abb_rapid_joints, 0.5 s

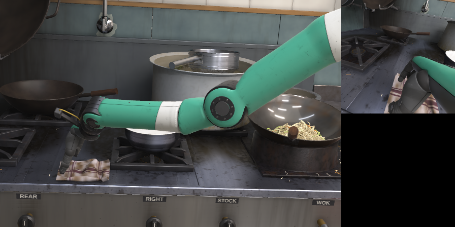R joints -18 42 41 -35 -51 85, 886 179 844, 30 22 -93, 69 -72 5, 43, tips 22 14 154, 22 100 155, 8 54 92. Camera -270 1067 1442, 62 -73 -29, -75 -66 6
MoveAbsJ [-17.7,41.6,41.4,-34.9,-50.7,85.5], vmax, fine, tool0;
g_MoveTo 43.1;
Set_thumb [22.0,13.5,153.8];
Set_index [22.1,99.9,154.8];
Set_middle [8.4,54.2,91.8];

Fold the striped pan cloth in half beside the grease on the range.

MoveAbsJ [-17.7,41.6,41.3,-34.9,-50.7,85.4], vmax, fine, tool0;
g_MoveTo 48.4;
Set_thumb [21.0,10.5,153.8];
Set_index [21.1,104.9,154.8];
Set_middle [8.4,54.2,92.8];
